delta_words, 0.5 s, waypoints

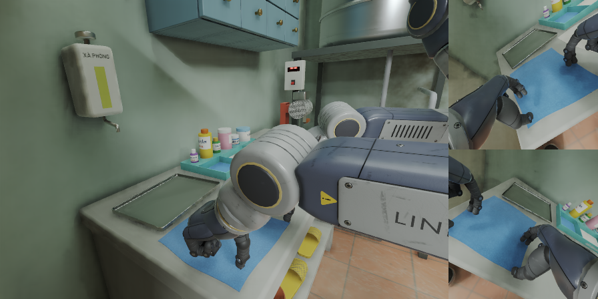R 89 280 431, -11 99 -13, -82 -2 57, 61, tips 15 8 124, 24 85 126, 6 84 125, -10 40 66, -22 39 60. L -12 276 303, 9 99 14, 76 2 -65, 42, tips 15 -19 124, 23 -75 125, 7 -76 125, -10 -40 66, -22 -39 59. Base. Camera 312, -2 29 96, 100 5 0

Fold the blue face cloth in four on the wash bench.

R down 22 cw 1 close 18t500509500i500490500m500492500r500500499l500500500 L left 1 down 21 near 2 ccw 1 close 1t500500500i500500500m500500500r500500500l501500500 B500500500
